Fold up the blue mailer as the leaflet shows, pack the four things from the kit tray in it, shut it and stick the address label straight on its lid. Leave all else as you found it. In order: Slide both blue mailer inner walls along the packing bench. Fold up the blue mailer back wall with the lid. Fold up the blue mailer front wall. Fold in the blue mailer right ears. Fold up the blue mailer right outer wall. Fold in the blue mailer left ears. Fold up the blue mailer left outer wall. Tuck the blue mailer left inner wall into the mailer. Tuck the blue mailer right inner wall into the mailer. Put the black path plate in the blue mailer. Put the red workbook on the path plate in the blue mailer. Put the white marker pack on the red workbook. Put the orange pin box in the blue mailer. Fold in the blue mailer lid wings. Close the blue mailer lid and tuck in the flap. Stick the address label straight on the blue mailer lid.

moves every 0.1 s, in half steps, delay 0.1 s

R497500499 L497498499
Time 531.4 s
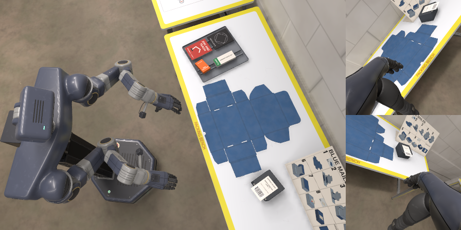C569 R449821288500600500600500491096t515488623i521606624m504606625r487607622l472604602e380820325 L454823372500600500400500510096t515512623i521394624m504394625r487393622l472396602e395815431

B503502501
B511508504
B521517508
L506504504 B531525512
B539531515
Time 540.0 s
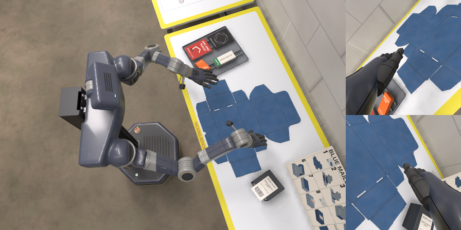C569 R552847327484595475583527549028t555604574i526640601m505654602r482645597l460622585e477823296 L495849420500600500400500497028t556396574i526360601m504347602r482355597l460378585e429841471

R489506432507504510500e494476447
R489504441506504508500e493482459
R491502451504504509500e492482470
R490502462504502507500e496484478
R492500475504502503500e496490482
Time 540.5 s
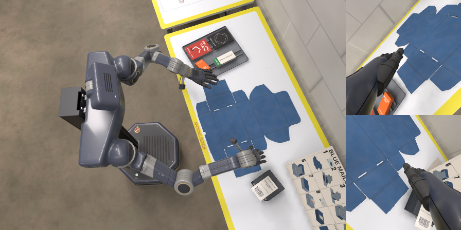C569 R549849309473594481581533549028t555604574i526640601m505654602r482645597l460622585e475818282 L495849420500600500400500497028t556396574i526360601m504347602r482355597l460378585e429841471

R495500485
R497498495501500502500
hold
hold
hold
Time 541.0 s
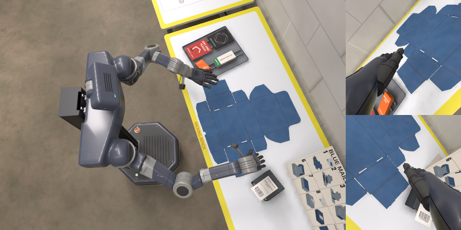C569 R549849305470594483580534549028t555604574i526640601m505654602r482645597l460622585e474816279 L495849420500600500400500497028t556396574i526360601m504347602r482355597l460378585e429841471

hold
hold
R496498500
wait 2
R498504501 L506502504499500503500
R505530502 L542518522500500518500
R515558504 L580536541500502536500
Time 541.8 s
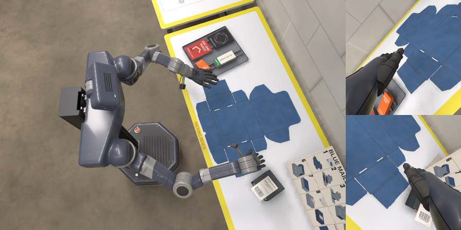C569 R548850306470594483580534549028t555604574i526640601m505654602r482645597l460622585e474817279 L496849421499600499400499497028t556396574i526360601m504347602r482355597l460378585e429841471

R521570507 L595550549500502540500
R521570507499500498500 L589562545499502534500
R518568505 L562580532498500523500e536490482
R513562505 L537590520499500512500e514510482
R506536504 L516560510
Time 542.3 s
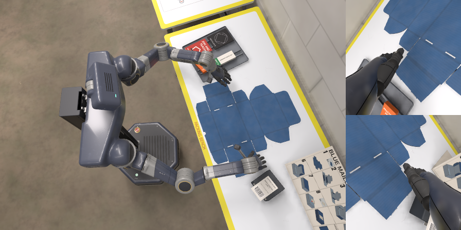C569 R554868307470594482580535548028t555604574i526640601m505654602r482645597l460622585e475821285 L517865431467594499406467498028t556396574i526360601m504347602r482355597l460378585e444834468

R500510500
hold
hold
hold
R498498501
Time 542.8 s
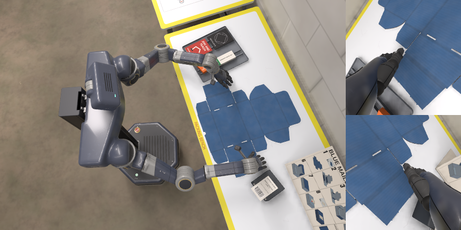C569 R555873307471594482580534549028t555604574i526640601m505654602r482645597l460622585e475822287 L519873433465594499406465499028t556396574i526360601m504347602r482355597l460378585e444836467

hold
L497498499
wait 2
R496516500 L493516499
R491532500 L491534500
R489540501 L491540500
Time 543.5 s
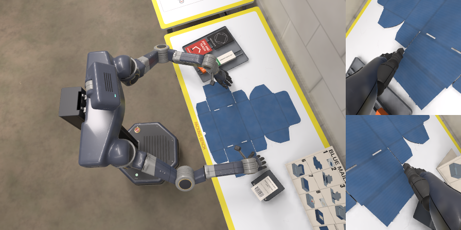C569 R555876308471594482581534549028t555604574i526640601m505654602r482645597l460622585e475823287 L519876433466594499406466499028t556396574i526359601m504347602r482355597l460378585e443836467

R491536500 L489534501
R494522501 L491520500
L496506500m500501502
Lm500501502
Rm500498502
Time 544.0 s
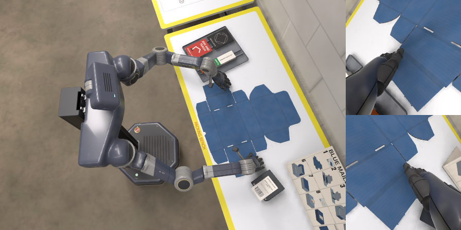C569 R554881308472594483581533549029t555604574i526641601m504654601r482645597l460622585e473827287 L517881433466594499406466499029t556396574i526359601m505346601r482355597l460378585e440840466

R493502499 L495502498
R466502490m500498502 L469502491
R438502482e459538449 L442502482m499502502e466516508
R424502477 L427500478m500503504e460520509
R421502476 L424498477m500504505e457522503
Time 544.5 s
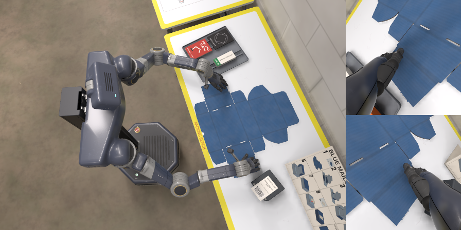C569 R546882306472595483581533549029t555604574i526641600m504655600r482645597l460622585e468832281 L510882431467594499406467498030t556396574i526359600m504344599r482355597l460378585e435843467

R424502477m501497504 L425500479i501497496m500504505e457522499
R425502479i501503496 L428502480m500503503e458522496
R427502478i500502497m501497505 L429502479m501503503e457522494
R427502478i500503496m501496505 L429500477m501504504e456520493
R425502479 L427500478i500497496m501504505e455518491
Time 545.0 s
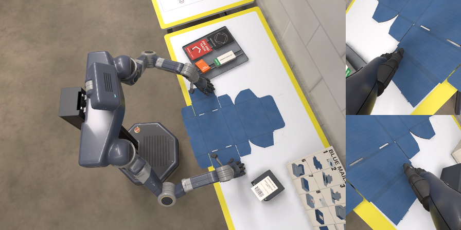C569 R526882300473595483581532549029t555604574i526641600m504655600r482645597l460622585e451844271 L490881425467594499406467498029t556396574i527359600m504346601r482355597l460378585e421850466

R429502479m501495506 L432502480e458516492
R455502486 L459502489
R482502495m501497504 Lm501504505
Rm501497503 L497502499m501504504
Rm501496504
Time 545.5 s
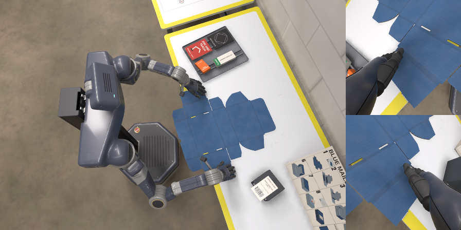C569 R515882297472595483581532549029t555604574i526641600m504655601r482645597l460622585e440850268 L479881422467594499406467498029t556396574i526359600m504346602r482355597l460378585e412853465

R496496500m501495505 L501496502496498502500
R490466507504494503500m501497503 L518460509483496497500
R481438516509484500500i501503496 L537428515467492492500
R457454526515470495500m500503497 L541434520452490488500m500498498
R432490534525458492500m499505495 L538456523439486485500
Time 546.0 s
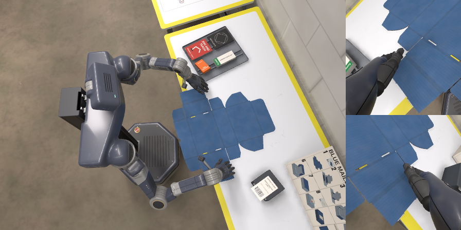C569 R512873299475596485577529557025t555604574i526641600m505647609r482645597l460622585e441848267 L485871423471594481404471500027t556396574i526359600m505350605r482355597l460378585e413853465

R419512540529454490500 L537468522436482487500m499497497
R419520540529454490500m499503496e429544524 L539476521437482493500e489518477
R421524539530454492500m500503497e432540529 L541480520436482502500e506506490
R422526536531454491500m500504495e436538538 L542482517437482513500e521500497
R420526537530452489500m500502497 L540482514437484522500e531494505
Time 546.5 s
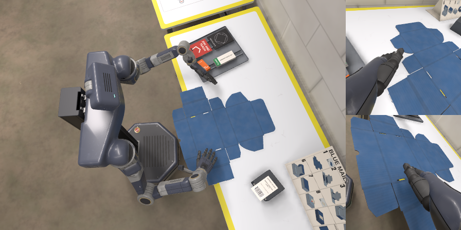C569 R491877311488599504545502589028t555604574i527641600m504653603r482645597l460622585e424860272 L496862427483565426403475500029t556396574i526359600m504346602r482355597l460378585e409858460

R421526539529452490500m500501498 L539482512440486527500
R423532538530454492500m500499501e451522544 L539482512442488531500
R426540534529456490500e450512525 L538484510443488535500
R443560526522466494500e458508519 L536484509445488534500
R463576516514478497500e471508528 L535486507446488535500
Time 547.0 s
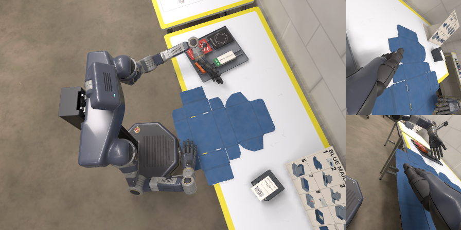C569 R471887322492596526503474597028t555604574i527641600m504654602r482645597l460622585e408867284 L508856429483509402414449510029t556396574i526359600m504346602r482355597l460378585e419855461

R479558508506488499500e486506520 L537494511454488543500
R492528502 L536502514464490549500
R497514499 L534504515469490551500
R497512499 L531504514472490552500
R497514499 L531506514470492553500
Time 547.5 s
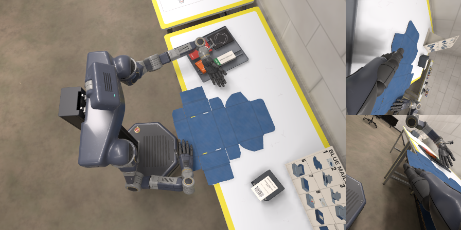C569 R468898324490595530495470595028t555604574i527641600m504654602r482646597l460622585e404869289 L519854433500467406442423527029t556396574i526359600m504346602r482355597l460378585e428852461

R497514499 L534504515469490551500
R499514498500500500500r500499502 L533502513469490551500
R500514500r500498502 L533502513469490551500
R500514500r500498502l500500501 L533502513470490553500e524482504
R500512500r500498502 L531500505472492547500e521484503
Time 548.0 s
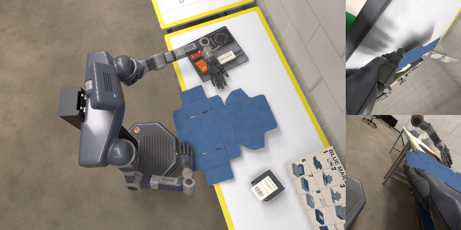C569 R468901324491595531495469595028t555604574i527641600m504653602r482645597l460623584e403869290 L530854438530448420481415549029t556396574i526359600m504346602r482355597l460378585e436848461

R497508499l500499502 L529506468483494529500
Rl499500500 L527514429494498510500
Rl499499501 L524516412
Rl500498502 L522516409
Rl500498502 L525516410l500501501
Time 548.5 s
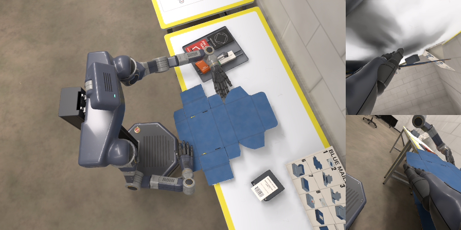C569 R468903324491595531495469595028t555604574i527641600m504653602r482645598l460624584e403869290 L539858421542446427494418557029t556396574i526359600m504346602r482355597l460378585e440851454

Rl499499501 L524514417l500499500e514508475
Rl500498502 L513506449
Rl500497503 L501502484
R498500501r500500499
Ll500501500
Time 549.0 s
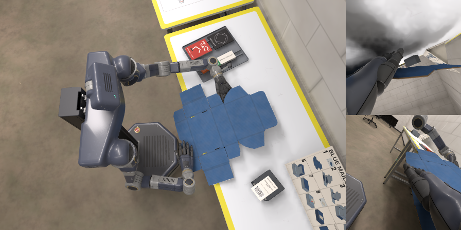C569 R468903324491595530495469595028t555604574i527641600m504653602r482644598l460623585e403869290 L543860409542446427494418557029t556396574i526358600m504346602r482355597l460377585e442852451

R499496498r500501499
R497468499l499498503
R498438501
R507432514500506500500l500500499
R520442528500510500500l501501498 Ll500499500
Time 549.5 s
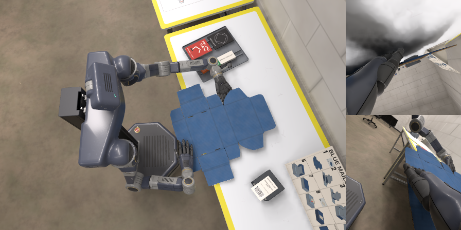C569 R469894324491595530496470595028t555604574i527642600m504653602r482645597l459621587e404869289 L543860409542446427494418557029t556396574i526358600m504346602r482355597l460377585e442852451

R535466543502516499500 L496498500
R544488552502520499500 Ll500501501
R546498558502520499500 L497498499500502500500l500502502
R548502557501522497500e520498499
R548502557501522497500 Ll500500499
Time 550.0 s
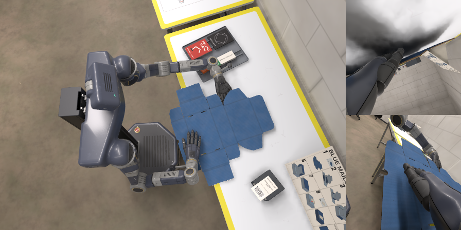C569 R480888338496595532512469594028t555604574i527642600m504653602r482645597l461622585e410869288 L542860409542446427495418557029t556396574i526358599m504346602r482355597l460378586e442852451

R548502557501522497500 L496498497
R549502558503522496500 Ll500499499
R544504554503522496500 L496498500501500497500l500500501
R527520531 L496496500
R507538510501504497500 L495494498500502500500l499500500
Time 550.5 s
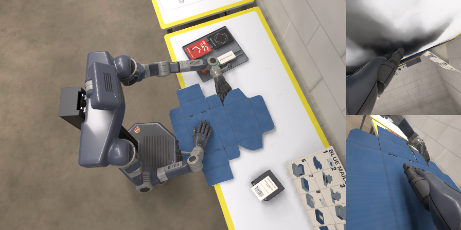C569 R493889353503594533529468590028t555604574i527642599m504653602r482645597l461622585e417868288 L542860409541446427494418557029t556396574i526358599m504346602r482355597l460377585e442852451

R499546498 L496494497500502500500
R498548496 L496494497499502498500
R497550499m500499501 L496494497l500501501
R496550497i500501498r500496505 L495490498499502498500
R496540497i499497503l499499502 L482480495498508487500l499503504
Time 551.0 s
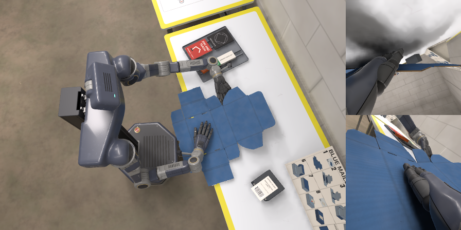C569 R494899354506593536530464589032t555604574i527645595m505657597r482649593l460624583e413870292 L541859409539445426493418557029t556396574i526358599m504346602r482355597l461373580e442852451

Ri499496504 L471472490499514476500l498504504
Rm500495506 L466476485501516470500l497504505
Rm500494507r501494508l500496505 L464482482501516466500l497505506
Ri500495504r501493508 L462488481503516465500l496505505
Rm499493508r501491510l500496505 L460492477503514465500l495505504
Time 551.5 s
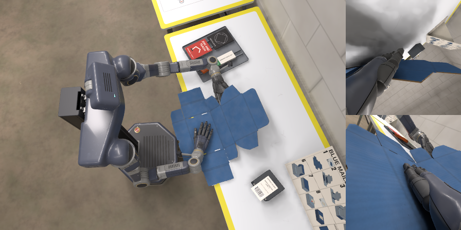C569 R495901354507592538529462588032t555604574i527646594m505657597r482649593l460625583e412870294 L532854406513439422477422558029t556396574i526358599m504346602r482355597l463376584e442852450

Ri500496503l500496505 L460492477503514465500l495504503
Ri499497501m499493508l500495505 L461494479502512468500l494504504
Ri499497502m499493508r500491510 L474498484501508479500l494505504
Ri499496503m499493509r500490511 L488500490l493504504
Ri499496505m499492509
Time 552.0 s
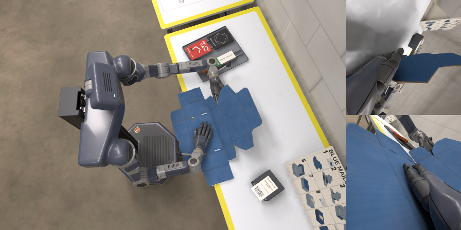C569 R495901354508592538529462588031t555604574i527645593m505657598r482648594l460624583e412870294 L524852403488441420460429558029t556396574i526358599m504346602r482355597l461379587e441854449

Rm499491510r500489512
Ri499496506m499490511 L491502491499502503500l494502501
Rr500488512l500496505 L467500483499504489500l495502501
Ri499496506m498490511r500488513l500495505 L443502475503506474500e462524496
Rm498489512r500487513 L438504475504510462500l495502501e467518496
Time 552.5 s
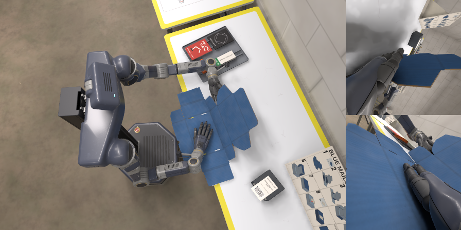C569 R495900354508592538528461588031t555604574i527644595m505655599r482647595l460623585e412870294 L518852401480445419453433557029t556396574i526358599m504346602r482355597l460378586e437857448

Ri499496506m498489512l500496505 L442508477505512455500
Ri499495506m499489512l500495505 L446514482507512454500i500497497
Ri499496505m499488512r501487512l500496505 L448518485508512454500
Rm499489511r501487512l500496504 L448522485510512453500
Rr501487512 L450524484513510454500
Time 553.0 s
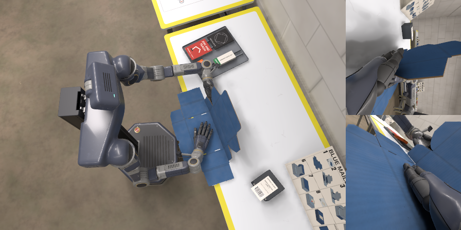C569 R495900354508592539528461587030t555604574i527644597m504654601r482645597l460622586e412870294 L504855398453465419432455558030t556396574i527356596m504346602r482355597l460376584e433859447

Rm499488511l500497503 L453528485513510454500i500501500l495504504
Rr501487513 L454530487513510454500e479510499
Rm499488512 L456530488515510454500t499499500i500501501l496505505
L460532486518508455500l497505506
Ri500496504 L463534487521508456500l498505506
